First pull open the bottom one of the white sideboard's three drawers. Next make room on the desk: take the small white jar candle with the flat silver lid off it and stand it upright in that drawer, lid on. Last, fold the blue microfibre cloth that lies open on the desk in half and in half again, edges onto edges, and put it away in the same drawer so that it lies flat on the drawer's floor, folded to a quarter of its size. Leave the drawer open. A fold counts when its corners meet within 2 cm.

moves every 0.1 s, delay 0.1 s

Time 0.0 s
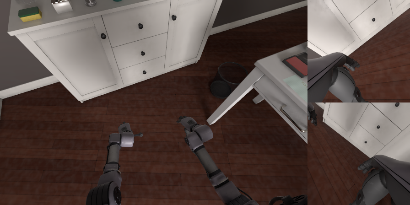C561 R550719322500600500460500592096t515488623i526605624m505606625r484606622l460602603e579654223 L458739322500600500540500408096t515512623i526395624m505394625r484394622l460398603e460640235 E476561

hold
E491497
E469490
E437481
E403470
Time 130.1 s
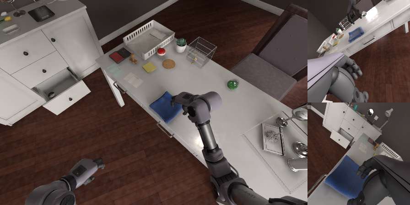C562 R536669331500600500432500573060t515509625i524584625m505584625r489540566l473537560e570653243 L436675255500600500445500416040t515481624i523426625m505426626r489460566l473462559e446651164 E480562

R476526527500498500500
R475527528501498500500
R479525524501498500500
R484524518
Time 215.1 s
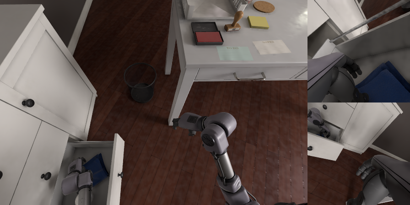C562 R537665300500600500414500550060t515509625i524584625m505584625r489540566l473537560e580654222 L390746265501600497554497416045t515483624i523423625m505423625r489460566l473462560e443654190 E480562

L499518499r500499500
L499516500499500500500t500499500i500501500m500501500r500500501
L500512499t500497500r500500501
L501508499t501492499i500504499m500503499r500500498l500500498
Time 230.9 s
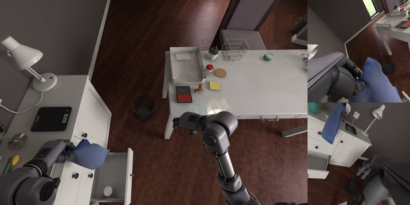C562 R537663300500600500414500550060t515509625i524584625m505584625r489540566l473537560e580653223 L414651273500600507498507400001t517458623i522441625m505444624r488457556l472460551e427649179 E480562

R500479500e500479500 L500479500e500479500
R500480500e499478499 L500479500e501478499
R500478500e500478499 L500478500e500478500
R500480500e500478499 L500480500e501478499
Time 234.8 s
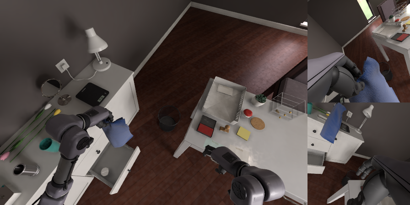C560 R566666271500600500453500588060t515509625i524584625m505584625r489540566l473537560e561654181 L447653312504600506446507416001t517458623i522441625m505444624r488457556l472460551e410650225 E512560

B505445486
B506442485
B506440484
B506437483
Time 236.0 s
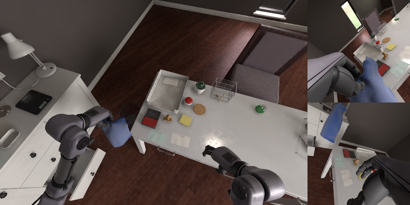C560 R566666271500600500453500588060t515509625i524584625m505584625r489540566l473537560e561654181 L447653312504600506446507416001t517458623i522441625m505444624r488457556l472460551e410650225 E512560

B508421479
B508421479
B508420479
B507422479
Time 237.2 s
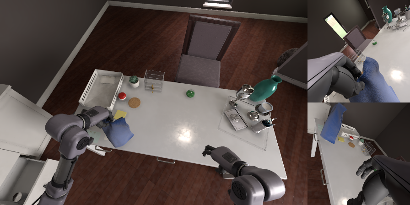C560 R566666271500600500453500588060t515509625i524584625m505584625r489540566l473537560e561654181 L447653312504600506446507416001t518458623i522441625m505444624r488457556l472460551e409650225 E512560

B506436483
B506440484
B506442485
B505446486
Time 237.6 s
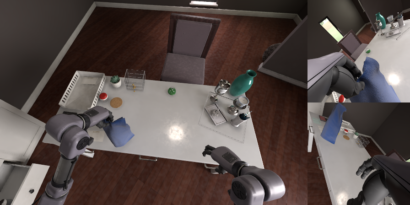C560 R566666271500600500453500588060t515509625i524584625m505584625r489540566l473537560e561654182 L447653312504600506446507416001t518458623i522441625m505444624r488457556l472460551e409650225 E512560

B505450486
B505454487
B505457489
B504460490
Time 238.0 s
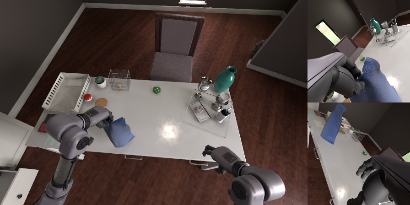C560 R566666271500600500453500588060t515509625i524584625m505584625r489540566l473537560e561654182 L447654312504600506446507416001t518458623i522441625m505444624r488457556l472460551e409650225 E512560

B503465491
B503469492
B503475493
B503479494
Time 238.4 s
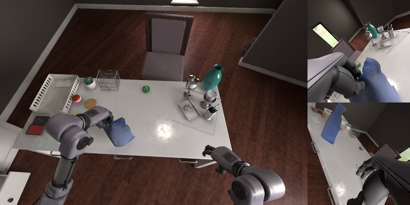C560 R566665271500600500453500588060t515509625i524584625m505584625r489540566l473537560e563654181 L447654312504600506446507416001t518458623i522441625m505444624r488457556l472460551e411650225 E512560

B502483495
B501487497
B500492498
hold
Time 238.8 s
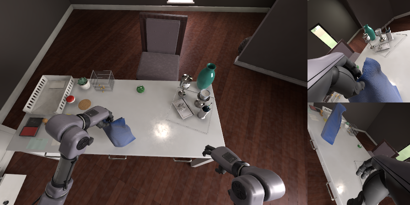C560 R566666271500600500453500588060t515509625i524584625m505584625r489540566l473537560e562654181 L447653312504600506446507416001t518458623i522441625m505444624r488457556l472460551e410650225 E512560

hold
hold
hold
hold
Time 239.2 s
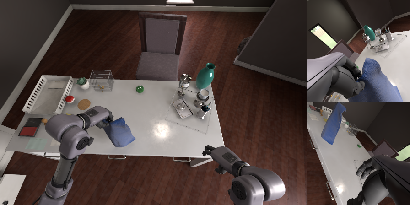C560 R566666271500600500453500588060t515509625i524584625m505584625r489540566l473537560e561654182 L447653312504600506446507416001t518458623i522441625m505444624r488457556l472460551e409650225 E512560

hold
hold
hold
hold
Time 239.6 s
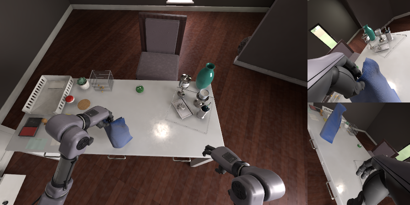C560 R566666271500600500453500588060t515509625i524584625m505584625r489540566l473537560e561654182 L447653312504600506446507416001t518458623i522441625m505444624r488457556l472460551e409650225 E512560

hold
hold
hold
hold
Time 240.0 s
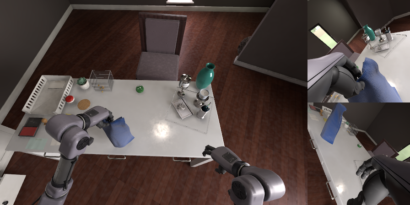C560 R566666271500600500453500588060t515509625i524584625m505584625r489540566l473537560e561654182 L447653312504600506446507416001t518458623i522441625m505444624r488457556l472460551e409650225 E512560

hold
hold
hold
hold
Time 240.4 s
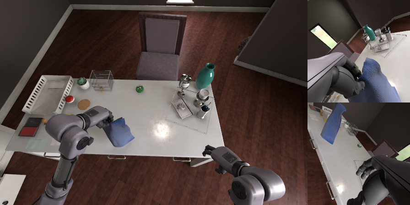C560 R566666271500600500453500588060t515509625i524584625m505584625r489540566l473537560e561654182 L447653312504600506446507416001t518458623i522441625m505444624r488457556l472460551e409650225 E512560

hold
hold
hold
hold
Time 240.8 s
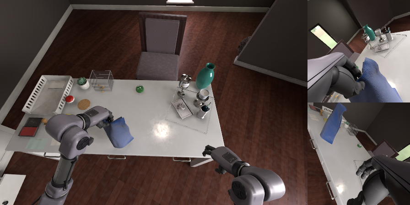C560 R566666271500600500453500588060t515509625i524584625m505584625r489540566l473537560e561654182 L447653312504600506446507416001t518458623i522441625m505444624r488457556l472460551e409650225 E512560

hold
hold
hold
hold
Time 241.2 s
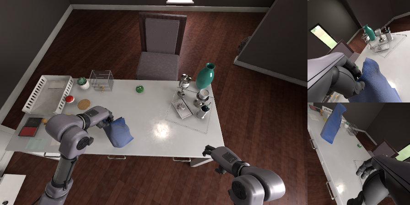C560 R566666271500600500453500588060t515509625i524584625m505584625r489540566l473537560e561654182 L447653312504600506446507416001t518458623i522441625m505444624r488457556l472460551e409650225 E512560

hold
hold
hold
hold
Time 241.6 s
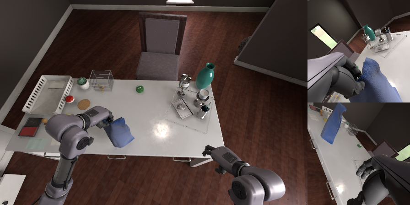C560 R566666271500600500453500588060t515509625i524584625m505584625r489540566l473537560e561654182 L447653312504600506446507416001t518458623i522441625m505444624r488457556l472460551e409650225 E512560

hold
hold
hold
hold
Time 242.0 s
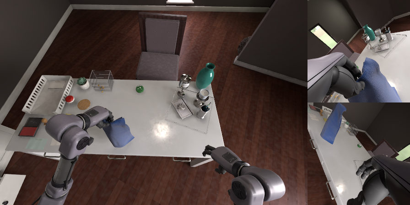C560 R566666271500600500453500588060t515509625i524584625m505584625r489540566l473537560e561654182 L447653312504600506446507416001t518458623i522441625m505444624r488457556l472460551e409650225 E512560

hold
hold
hold
hold
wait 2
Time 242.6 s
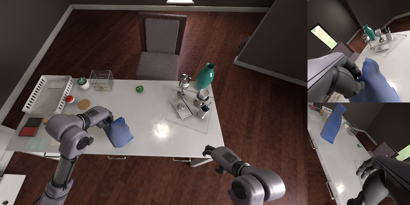C560 R566666271500600500453500588060t515509625i524584625m505584625r489540566l473537560e561654182 L447653312504600506446507416001t518458623i522441625m505444624r488457556l472460551e409650225 E512560

hold
hold
hold
hold
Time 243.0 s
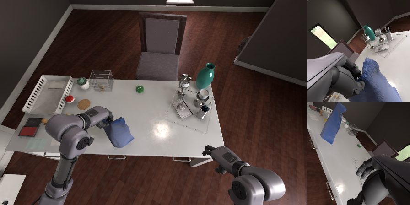C560 R566666271500600500453500588060t515509625i524584625m505584625r489540566l473537560e561654182 L447653312504600506446507416001t518458623i522441625m505444624r488457556l472460551e409650225 E512560

hold
hold
L495500502500503500500
L489500505500506500500
L479500509501511500500
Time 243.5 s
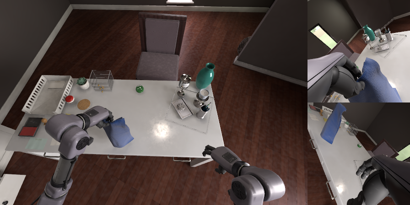C560 R566666271500600500453500588060t515509625i524584625m505584625r489540566l473537560e561654182 L447653312504600506445507417001t518458623i522441625m505444624r488457556l472460551e407649225 E512560

L473501511501516499500
L468501513501518498500
L466501514500519498500
L467501515500519498500
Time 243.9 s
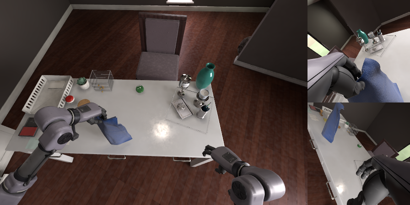C560 R566666271500600500453500588060t515509625i524584625m505584625r489540566l473537560e561654181 L436654316505600506429508430001t518458623i522441625m505444624r488457556l472460551e377627229 E512560

L466500516501520498500
L465500515501519499500
L465500514501519499500
L467502512500518499500
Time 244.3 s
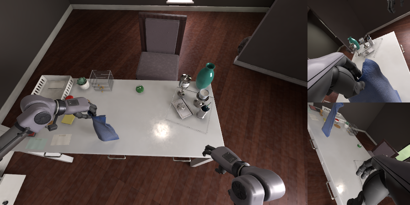C560 R566666271500600500453500588060t515509625i524584625m505584625r489540566l473537560e561654181 L422654323508600504413509452001t518458623i522441625m505444624r488457556l472460551e364606236 E512560

L466504510500518499500
L467505508500517500500
L466505508500518500500
L468505508500517500500
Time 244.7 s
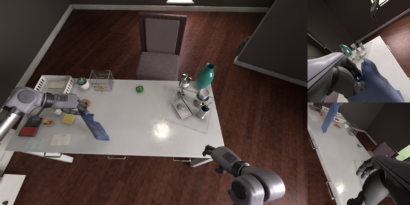C560 R566666271500600500453500588060t515509625i524584625m505584625r489540566l473537560e561654182 L408656327510599503404511476001t518458623i522440625m505444624r488457556l472460551e368609243 E512560

L469505508500517501500
L474505506499514501500
L482505505499510501500
L494507502499506501500
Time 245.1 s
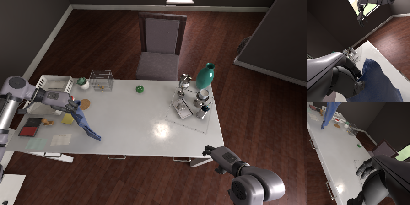C560 R566666271500600500453500588060t515509625i524584625m505584625r489540566l473537560e561654182 L396657330512599501401512498000t519458623i522440625m505444624r488457556l472460551e376614253 E512560

L506511500
L518517500500501502500
L526520500
L532520499500500503500
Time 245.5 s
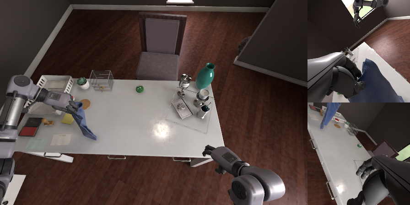C560 R566666271500600500453500588060t515509625i524584625m505584625r489540566l473537560e561654182 L397662331511599499401511504000t519458623i522440625m505444624r488457556l472460551e380617256 E512560

L534517498500500504500
L537515499500500504500
L538515499500500504500
L536516499501500504500
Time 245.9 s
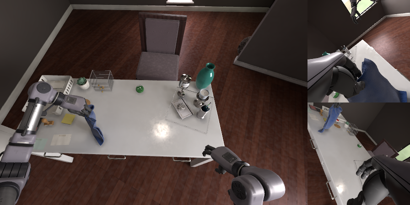C560 R566666271500600500453500588060t515509625i524584625m505584625r489540566l473537560e561654182 L411670330506600499400506504000t519458623i522441625m505445624r488457556l472460551e387626255 E512560

L535517499501500504500
L534519498500500505500
L534520499500500505500
L532520499500500504500
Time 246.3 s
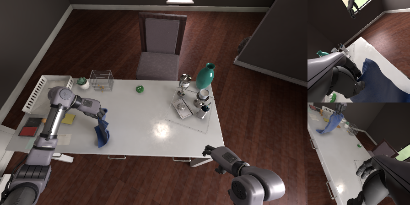C560 R566666271500600500453500588060t515509625i524584625m505584625r489540566l473537560e561654182 L425677330500600500400500504000t518458623i522441625m505445624r488457556l472460551e399636254 E512560

L530518499500500504500
L523514499500500503500
L516509499501500502500
L507504500
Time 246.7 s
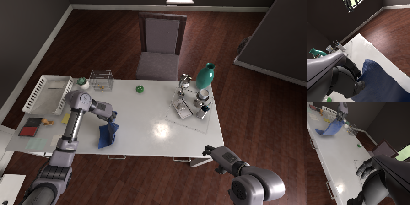C560 R566666271500600500453500588060t515509625i524584625m505584625r489540566l473537560e561654182 L436684329495600500400495504000t518458623i522441625m505445624r488457556l472460551e413643254 E512560

L502501500500500501500
hold
L500500500
hold
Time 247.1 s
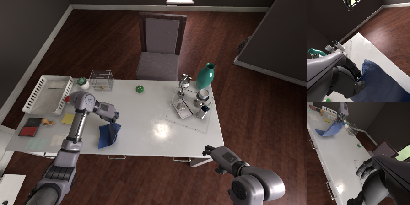C560 R566666271500600500453500588060t515509625i524584625m505584625r489540566l473537560e561654182 L439685329493600500400493504000t518458623i522441625m505445624r488457556l472460551e416644254 E512560

hold
hold
hold
hold
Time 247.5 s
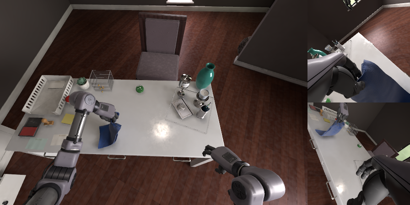C560 R566666271500600500453500588060t515509625i524584625m505584625r489540566l473537560e561654182 L439686329493600500400493504000t518458623i522441625m505445624r488457556l472460551e415644254 E512560

hold
hold
hold
hold
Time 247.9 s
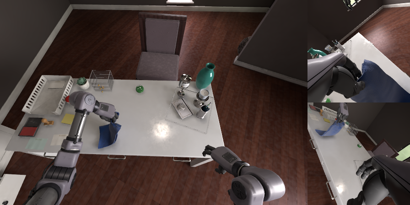C560 R566666271500600500453500588060t515509625i524584625m505584625r489540566l473537560e561654182 L439686329493600500400493504000t518458623i522441625m505445624r488457556l472460551e415644254 E512560

hold
hold
hold
L504504500500500501500t499485493i499511496m500506497
L509509500t500476488i499516494m500511495l500500501
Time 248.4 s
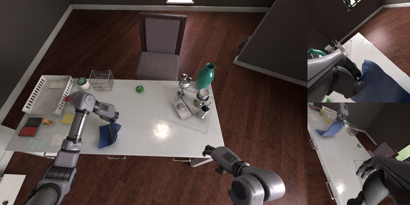C560 R566666271500600500453500588060t515509625i524584625m505584625r489540566l473537560e561654182 L439686329493600500400493504000t518458623i522441625m505445624r488457556l472460551e415644254 E512560

L517517499500500503500t501475487
L522523499500500504500i499517493m500511494
L527527499500500505500t501474487
L527528499501500505500m500511494l500500499
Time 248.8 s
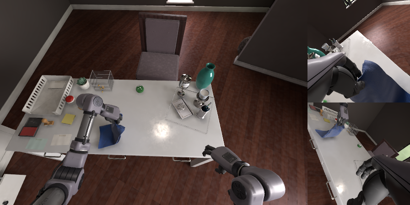C560 R566666271500600500453500588060t515509625i524584625m505584625r489540566l473537560e561654182 L445692329490599500401490504000t518458623i522441625m505446623r488457556l472460551e424646253 E512560

L526529499501500505500
L526531499500500504500
L525531499500501503500
L524532499501501503500
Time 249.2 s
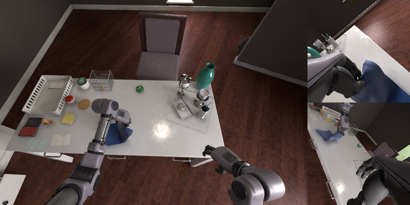C560 R566666271500600500453500588060t515509625i524584625m505584625r489540566l473537560e561654182 L455704328483599500401483503000t518457623i522441625m505446623r488457556l472460551e438648253 E512560

L521532499
L521533499500500502500
L518529500
L516526500501500499500
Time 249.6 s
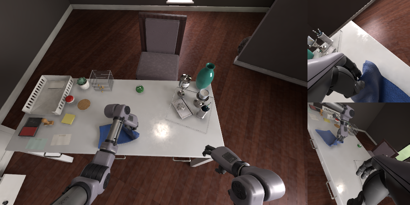C560 R566666271500600500453500588060t515509625i524584625m505584625r489540566l473537560e561654182 L465718328480598500402480504000t518457623i522441625m505446623r488457556l472460550e447646255 E512560

L514526499
L512524499501500498500t501475487
L511521500500500497500t499486494i499509497m500502498r500501502l500501502
L509518500500500497500t497510500i501492500m500487501r500503506l501502505
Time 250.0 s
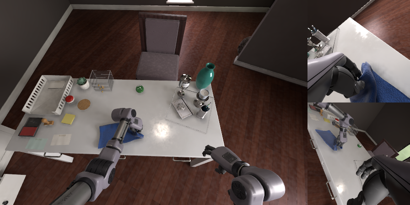C560 R566666271500600500453500588060t515509625i524584625m505584625r489540566l473537560e561654182 L470728328481598500402481504000t518457623i522441625m505446623r488457556l472460550e452644260 E512560

L506514500500500497500t497527502i502483500m500478502r500501507
L505510499t497530502i502481500m500479502r500501506l500501505
L503505500t499521501i501486500m500485501r500501505l500501505
L503502500501500499500t499508500i501494500m500494500
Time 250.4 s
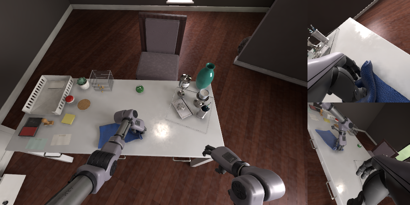C560 R566666271500600500453500588060t515509625i524584625m505584625r489540566l473537560e561654182 L474735328485599500401485504028t516473624i523430625m505430625r489459562l473462555e453640265 E512560

L503500500i500499500
L503500499
L503499500t500499500
L503500501
